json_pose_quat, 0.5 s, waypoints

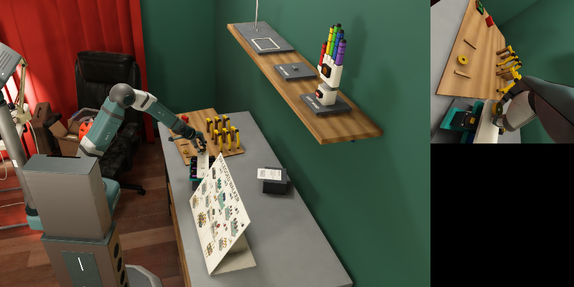R 476 -430 109, -11 -39 -91, 96 -29 1, 12, tips 15 28 124, 15 66 125, 7 44 69. Base. Camera -1068 -619 1258, 81 7 -58, 8 -100 0
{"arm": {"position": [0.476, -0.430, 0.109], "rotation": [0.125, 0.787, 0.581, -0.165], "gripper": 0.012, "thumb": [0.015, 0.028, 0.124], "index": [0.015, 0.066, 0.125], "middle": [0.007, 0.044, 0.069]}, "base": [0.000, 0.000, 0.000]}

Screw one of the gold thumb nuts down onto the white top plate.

{"arm": {"position": [0.476, -0.430, 0.110], "rotation": [0.052, 0.866, 0.489, -0.089], "gripper": 0.000, "thumb": [0.018, 0.053, 0.115], "index": [0.020, 0.039, 0.115], "middle": [0.007, 0.044, 0.064]}, "base": [0.000, 0.000, -0.001]}
